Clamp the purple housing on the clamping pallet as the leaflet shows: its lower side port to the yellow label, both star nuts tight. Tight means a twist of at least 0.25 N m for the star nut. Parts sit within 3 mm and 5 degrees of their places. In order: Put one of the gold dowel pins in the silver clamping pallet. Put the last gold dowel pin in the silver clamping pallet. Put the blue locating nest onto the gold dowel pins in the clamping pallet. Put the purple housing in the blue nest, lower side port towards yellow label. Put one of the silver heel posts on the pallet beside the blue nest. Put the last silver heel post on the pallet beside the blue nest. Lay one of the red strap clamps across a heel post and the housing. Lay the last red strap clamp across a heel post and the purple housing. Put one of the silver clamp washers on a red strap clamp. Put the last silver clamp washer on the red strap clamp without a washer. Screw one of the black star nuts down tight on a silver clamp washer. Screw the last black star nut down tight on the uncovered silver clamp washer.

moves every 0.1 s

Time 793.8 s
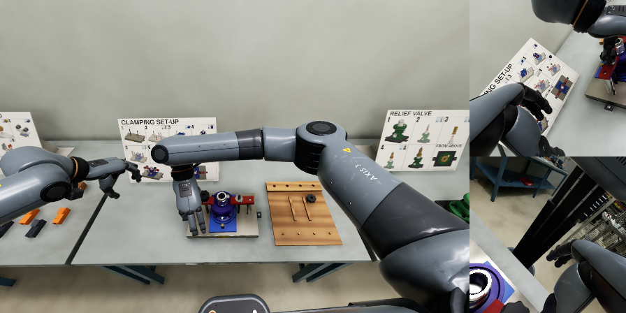C547 R466631312501600497522496403096t517493622i529606623m506607624r487540567e539561315 L410616328503600501453503412057t517490624i527416625m506416625r487460567e368549226 E496547

R509500516
R514500517
R520500513t510498500
R523500505t512502501
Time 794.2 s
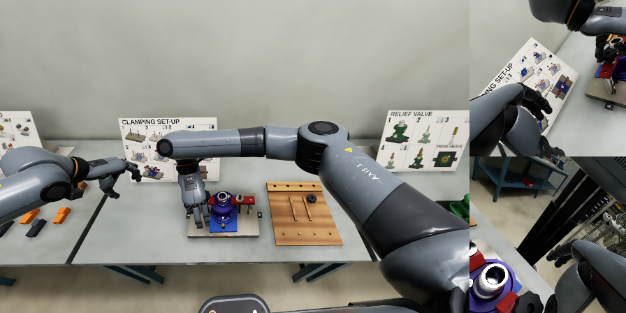C547 R470631318501600497523496403096t514488621i529606623m506607624r487540567e542561315 L410616328503600501453503412057t517490624i527416625m506416625r487460567e369549226 E496547

R523499495t512504502e520495503
R519499486
R510499482
R501500483t495499500
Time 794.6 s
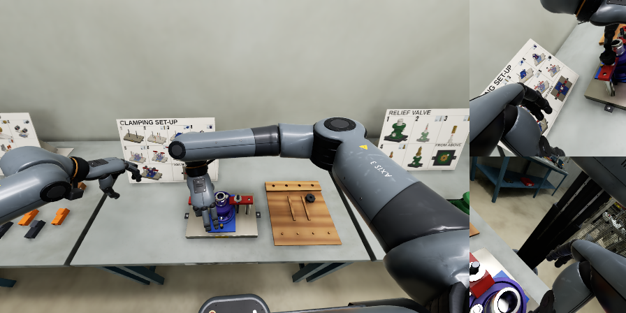C547 R475630314501600497521497402096t526491623i529606623m506607624r487540567e547560317 L409616328502600501453502412057t517490624i527416625m506416625r487460567e366549227 E496547

R494501486t492497499 L497501500500499500500
R489502489t493496499 L498501501
R484501492t492496499
R481499497t491494498
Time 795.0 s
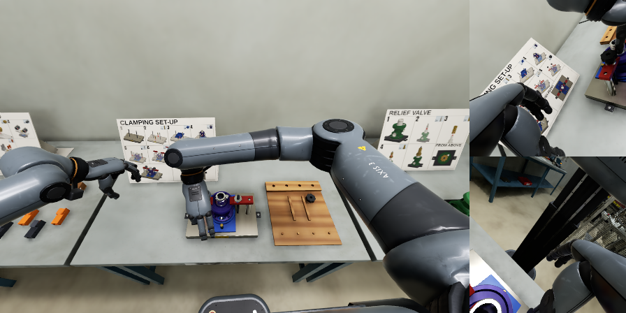C547 R472631308502600497520497402096t525493624i529606623m506607624r487540567e545561316 L409616328502600501454502411057t517490624i527416625m506416625r487460567e366549226 E496547

R481499504t489491496
R484500512t491489495
R490500518t492486494
R499500520t498489496e490496500 L502500502
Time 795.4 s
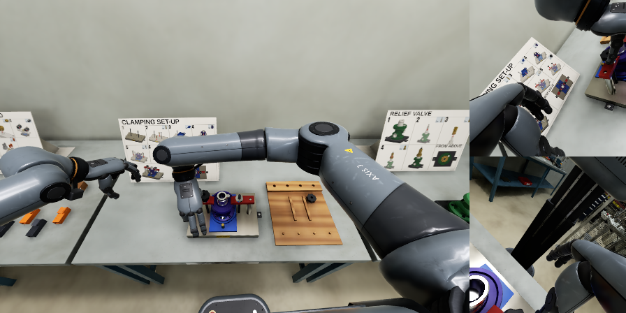C547 R467630312502600497521496402096t512486621i529606623m506607624r487540567e540562316 L410616328503600502454503411057t517490624i527416625m506416625r487460567e368549226 E496547

R506500517t501495498 L504499502
R512500513t504499500 L502499500500501500500
R515500507t504502501
R516500501t506504503
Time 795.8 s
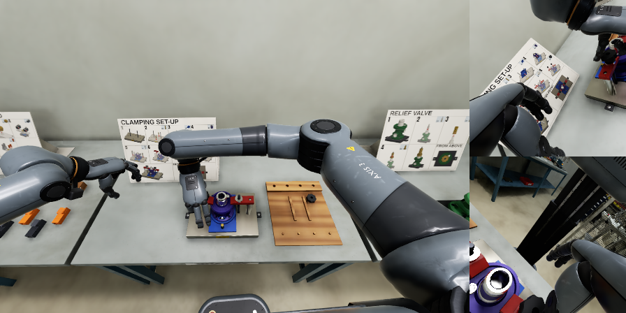C547 R470630318501600497521497402096t512480618i529606623m506607624r487540567e541560316 L410616328502600501453502412057t517490624i527416625m506416625r487460567e367549226 E496547

R516501495t507507504
R514501489t507509504
R510501484t505511504
R503501481t502512504
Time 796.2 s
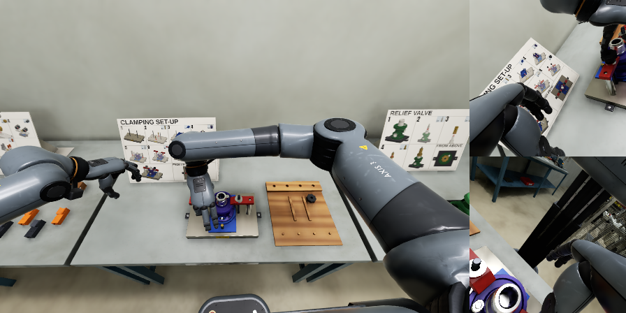C547 R475631314501600497521497402096t521484621i529606623m506607624r487540567e548560316 L409616328503600501453502412057t517490624i527416625m506416625r487460567e367549226 E496547

R495500481t498509503
R488500484t496507502
R482500490t493504501e486500499 L498500499
R480500497e481499499
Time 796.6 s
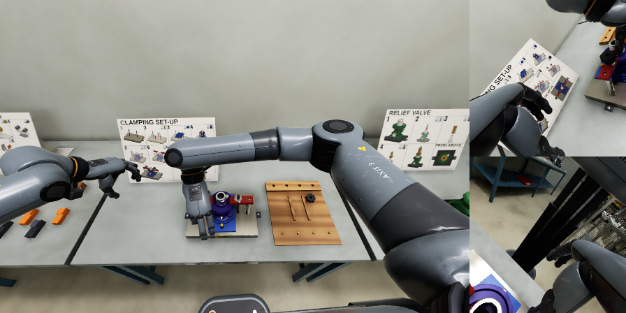C547 R472631309502600497520497402094t523496624i529606623m506607624r487540567e546561316 L409616328502600501453502412057t517490624i527416625m506416625r487460567e367549226 E496547

R481501504t491495498
R486501510t493491497
R491500512t495488496
R497500508t499488497
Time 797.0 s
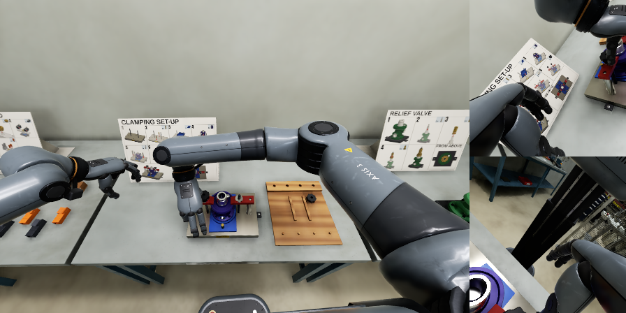C547 R466631312502600497521496402096t513492622i529606623m506607624r487540567e540561316 L410616328503600501453502412057t517490624i527416625m506416625r487460567e367549226 E496547

Rt501492497 L502500501
Rt503495498
R501500500t504497499
R501500504t505498500
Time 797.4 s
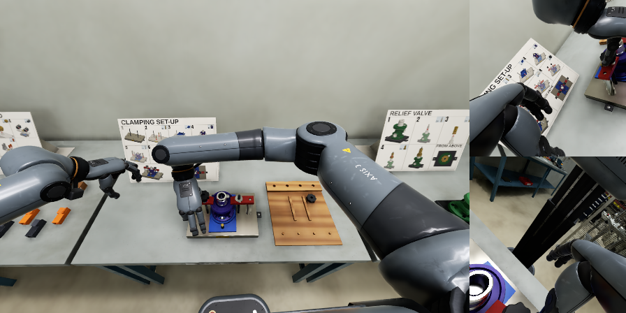C547 R466631312501600497521496402096t513485620i529606623m506607624r487540567e539561315 L410616328503600501453502412057t517490624i527416625m506416625r487460567e367549226 E496547

R503500511t506499500
R506500515t506499500
R512501514t507499500
R517500509t508501501
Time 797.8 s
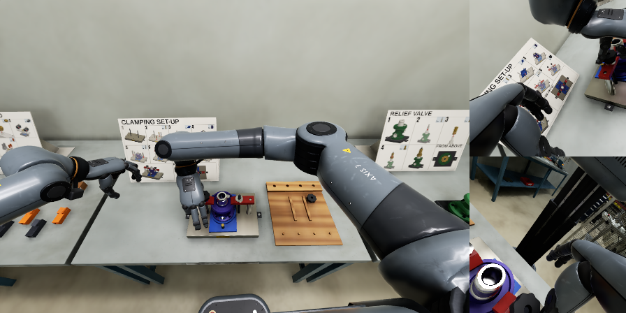C547 R468631317501600497522497402096t513483619i529606623m506607624r487540567e540562315 L410616328503600501453503412057t517490624i527416625m506416625r487460567e368549226 E496547

R520500503t508503502
R519501495t507506503e519496502
R515502488t505508503
R509501483t502509503
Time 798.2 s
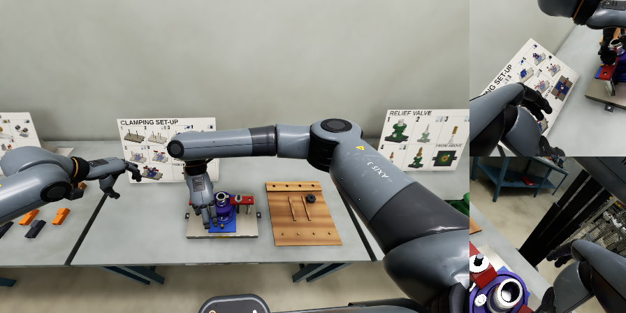C547 R475631316501600497521497402096t521482619i529606623m506607624r487540567e546560316 L410616328503600501453502412057t517490624i527416625m506416625r487460567e367549226 E496547

R501501481t500507503 L498500499
R494500482t497504501
R488499486t495499499
R484499491t493496498
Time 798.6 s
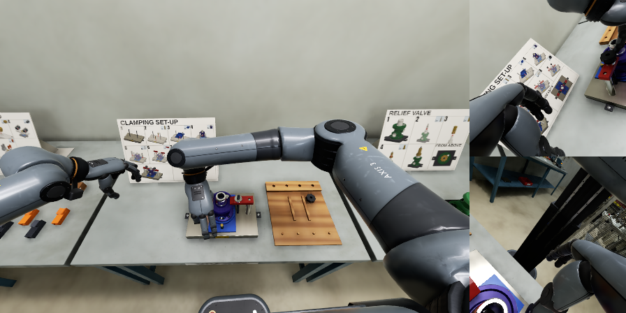C547 R474631309502600497520497402096t527490622i529606623m506607624r487540567e547561316 L409616328502600501453502412057t517490624i527416625m506416625r487460567e367549226 E496547

R480500497t488493497
R480500504t487491496
R484500513t489490495
R490500519e486497499
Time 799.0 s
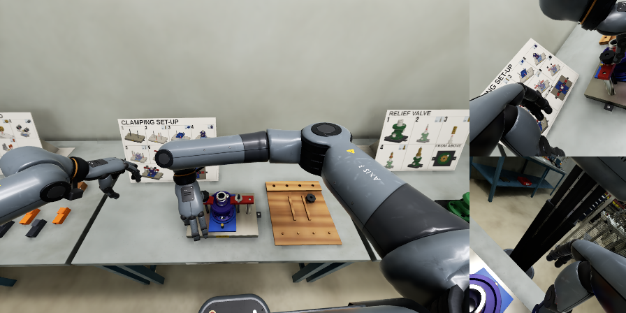C547 R467631310502600496520496402096t514491622i529606623m506607624r487540567e541562316 L409616328503600502453503412057t517490624i527416625m506416625r487460567e367549227 E496547

R499500520e491495500
R507500517t501497499e500499500 L503500501
R512500513t503498499e507500501
R516500509t506498500e512498502
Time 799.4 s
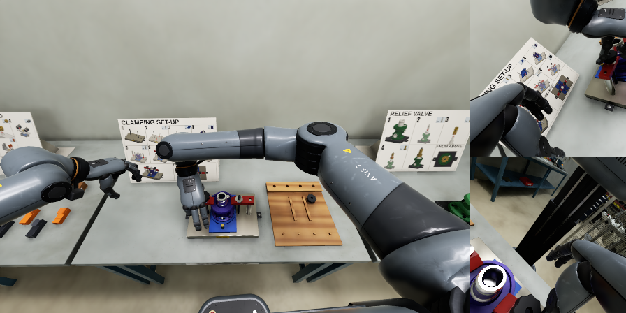C547 R468631317501600497521496402096t509483618i529606623m506607624r487540567e540561315 L410616328503600501453502412057t517490624i527416625m506416625r487460567e367549226 E496547

R519500503t508499501
R516501499t509501502
R510501498t508503503 L502499500
hold
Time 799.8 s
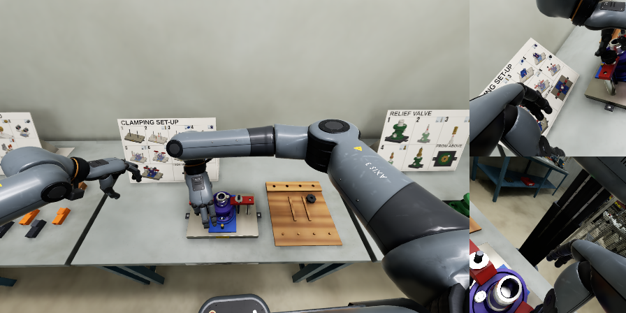C547 R474631317501600497521497402096t517479617i529606623m506607624r487540567e545561316 L410616328503600501453502412057t517490624i527416625m506416625r487460567e367549226 E496547

hold
R498500499 L498500499
Rt499501500
Rt498502500
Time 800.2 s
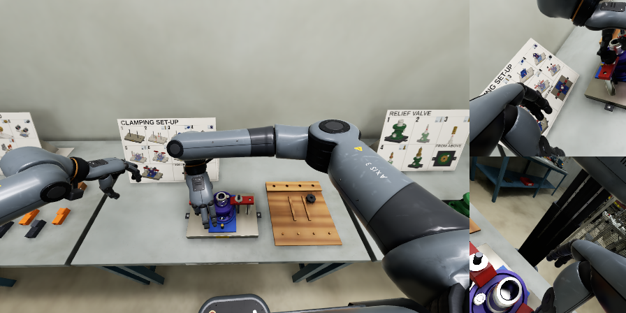C547 R474632317502600497521497402096t520480618i529606623m506607624r487540567e545561316 L410616328503600501453502412057t517490624i527416625m506416625r487460567e367549226 E496547

R503500499t497507503i499490501m500495500
R509500499t497508504i498484502m500489500
R508500503i498484501m500488500
R499499509i499487500m500488500
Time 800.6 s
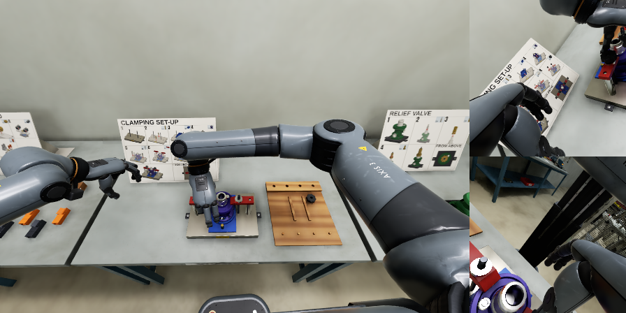C547 R476632318501600497521497402091t518487622i528591625m506598624r487540567e547561316 L409616328503600501453502412057t517490624i527416625m506416625r487460567e367549226 E496547

R490498514i499490500m500488500
R486498516i499495500m500488500
R486499517t500506502i500499500m500499500
R487499516t500514503i500496500m500499500r500500498
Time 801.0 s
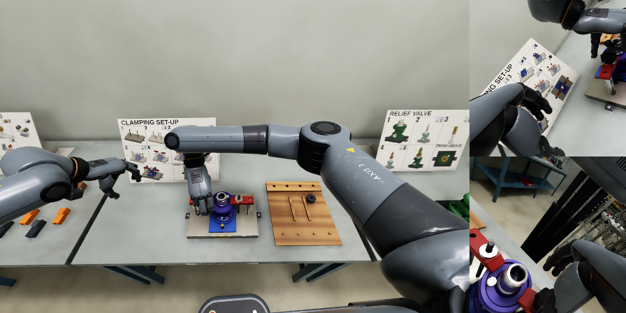C547 R471631324502600496521496402077t517490623i527582625m506585624r487540567e540562315 L410616328503600501453502412057t517490624i527416625m506416625r487460567e367549226 E496547

R490498513t499506501i500499500m500496500r500499500 L501500500
Rt499507500i500499500m500495500r500500501
Rt500507499m500496500r500500501
Rt500509499
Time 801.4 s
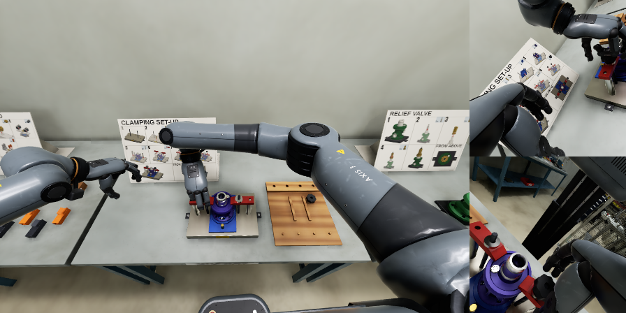C547 R469630328502600496521496402064t517501624i527581625m506582624r487540567e535562315 L410616328503600501453502412057t517490624i527416625m506416625r487460567e367549226 E496547

Rt500509499
Rt500501500i500498500m500498500
Rt500510500i500494500m500493499r500500498
R500501500t500504500i500501500m500499500r500500499
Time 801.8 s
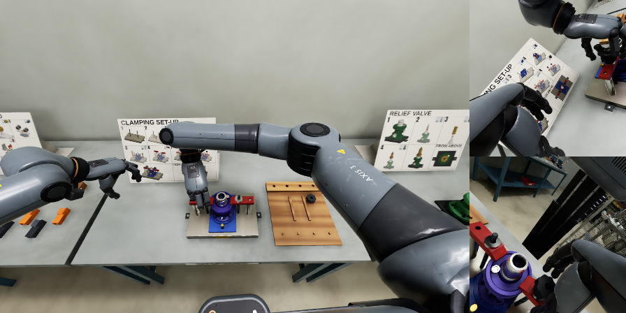C547 R469631328502600497521496402053t517509624i526579625m506579624r487540566e535562315 L410616328503600501453502412057t517490624i527416625m506416625r487460567e367549226 E496547

R499501500t500510500i500498500m500498500r500500499
R499501499t500499500i500503500m500504501r500500501
Ri500502500m500503500
R500500500t500497500
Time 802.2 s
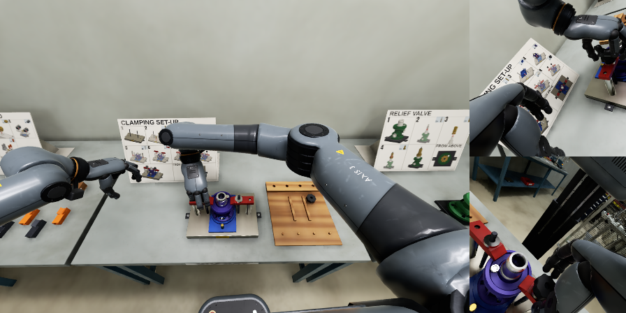C547 R468631328502600497521496402050t517514624i527580625m506580625r487540566e535562314 L410616328503600501453502412057t517490624i527416625m506416625r487460567e367549226 E496547

hold
R500500500
Rt500506500i500495500m500495500
hold
Ri500495500m500495500
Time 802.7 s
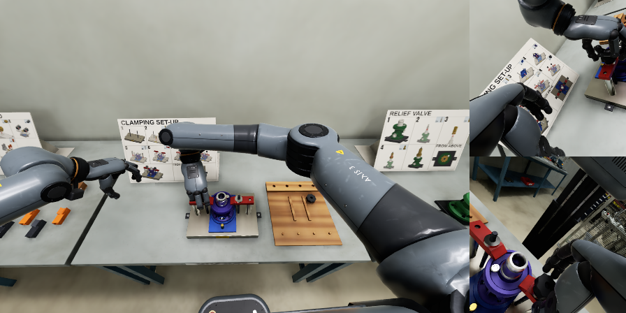C547 R468631328502600497521496402044t517517624i526577625m506578624r487540567e535562314 L410616328503600501453502412057t517490624i527416625m506416625r487460567e367549226 E496547

Rt500504500i500495500m500495500
Rt500504500i500495500m500495500
Rt500504500i500495500m500495500
Rt500504500i500495500m500495500
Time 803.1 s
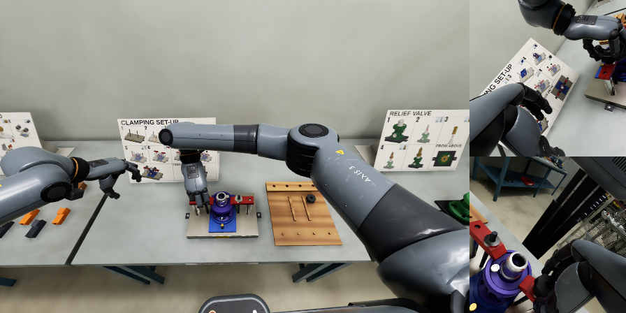C547 R468631328502600497521496402034t517521624i526572625m506572624r487540567e535562314 L410616328503600501453502412057t517490624i527416625m506416625r487460567e367549226 E496547

Rt500505500i500500499m500495500
Rt500505499i500497499m500498499
Rt501517495i499491498m500493497r500500498
Rt502524493i499487498m500490496r500500497
hold
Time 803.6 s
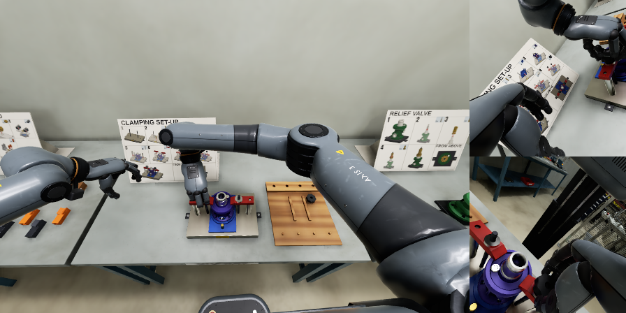C547 R468631328502600497521496402030t517524623i526570624m506570624r487540565e535562314 L410616328503600501453502412057t517490624i527416625m506416625r487460567e367549226 E496547

Ri499487497m500488496r500500497
R500500500500510500500r500500497e507497502
R499500500501532500500t502523493i499488497
R499500500501548500500t503526492i499486497m500488496r500500497e545500505
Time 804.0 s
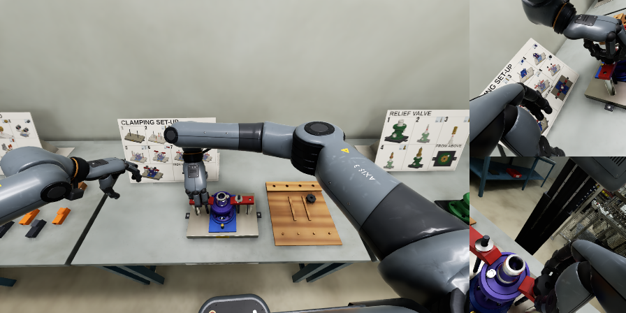C547 R468631328502600497499497400029t517524623i526570625m506569624r487540561e540562316 L410616328503600501453502412057t517490624i527416625m506416625r487460567e367549226 E496547

R500500500500554501500t503530490i499485496m500486495
R500500500500544501500t504533488i499483495m500485494r500501497e544497500
R499499500500522501500
Rr500501498
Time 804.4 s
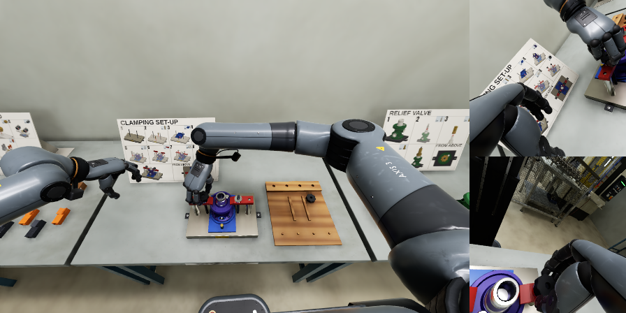C547 R467631329499600497443497418029t516524623i526569624m506570624r487541558e556561316 L409616328502600501453502412057t517490624i527416625m506416625r487460567e367549226 E496547

R499500500500501500500r500501499
hold
hold
R499500500500523500500
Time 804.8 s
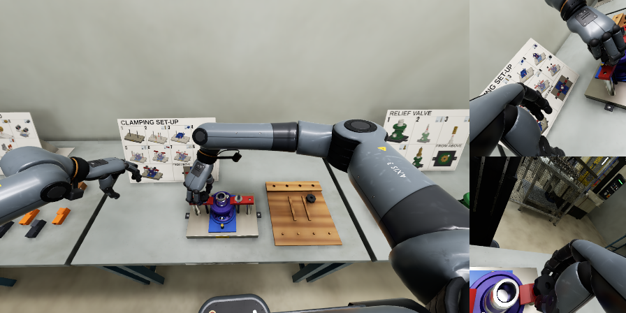C547 R467631329499600497442497419028t516524623i526569624m506569624r487542557e557561316 L409616328503600501453502412057t517490624i527416625m506416625r487460567e367549226 E496547

R499500500501544500500e537485496
R500500500501544500500
R500500501500538500500e518470498
R499500502500534500500
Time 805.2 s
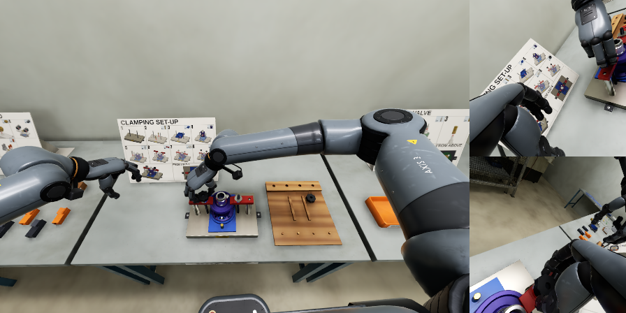C547 R466631330498600498405498468028t516524623i526569624m506569624r487542557e568552315 L409616328502600501453502412057t517490624i527416625m506416625r487460567e367549227 E496547

R499500501500523501500t504528491i499486497m500487496r500501499
R500500501t504526492i499488497m500488496 L500500501
R500500502t506529490i499487496m500486495
Rt507532488i499485495m500484494
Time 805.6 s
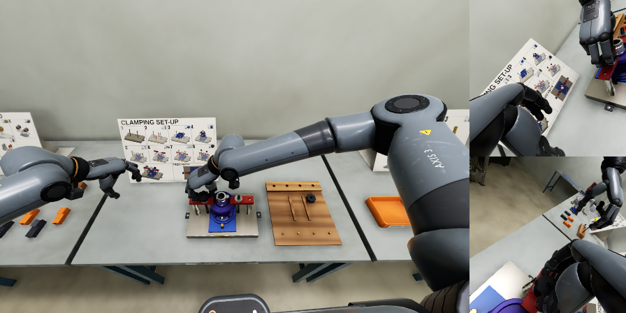C547 R467631330497600499401497488029t515524623i526569625m506570624r486543556e571547314 L410616328502600501453502412057t517490624i527416625m506416625r487460567e367549227 E496547

R500500502501501499500t507533488i499484495
R500500502501510499500e504503499
R500500502500522499500e515520494
R500500501500529500500t507533488e522540490
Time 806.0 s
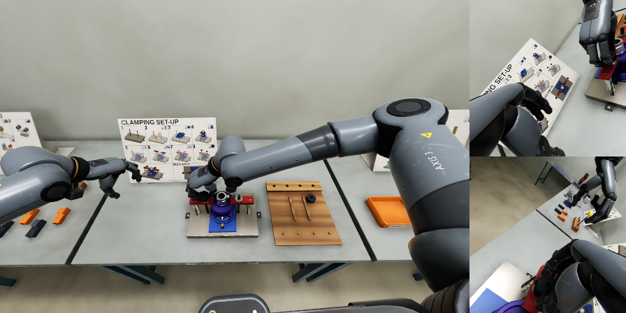C547 R467631330498600499400498503029t515524623i526569624m506570624r486543556e574550313 L410616328503600501453502412057t517490624i527416625m506416625r487460567e367548227 E496547

R500500501500533500500e518551487
R500501502501541500500
R500500502501546500500
R501499502501532500500t511533488
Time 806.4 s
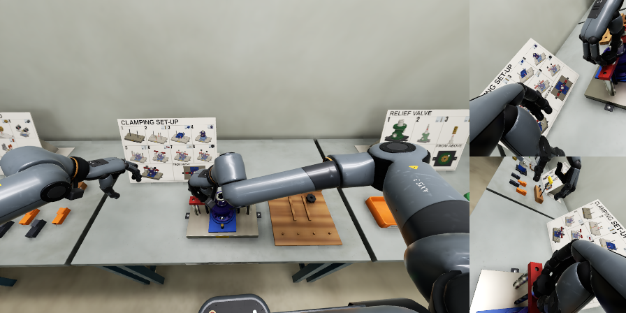C547 R468631332498600501418498557026t512525623i526569624m506567624r486543556e578571308 L410616328503600501453502412057t517490624i527416625m506416625r487460567e367548227 E496547

hold
Rt514532488m500488495
R499499500500501500500
R499499499500504500500t515532488 L500500499
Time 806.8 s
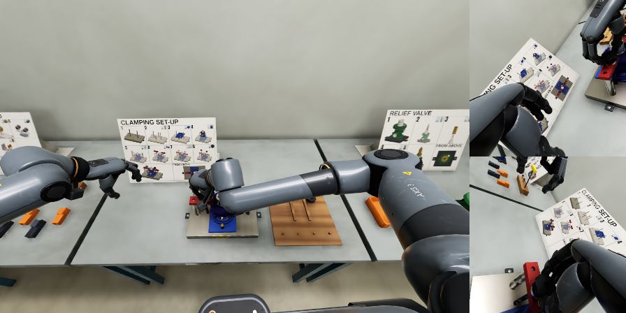C547 R468631332498600502424497565026t511525623i526569624m506567623r486543556e578573307 L410616328503600501453502412057t517490624i527416625m506416625r487460567e367548226 E496547

R499500499500517500500
R498500499500529500500
R498499499500523500500t516532488i498484495
hold
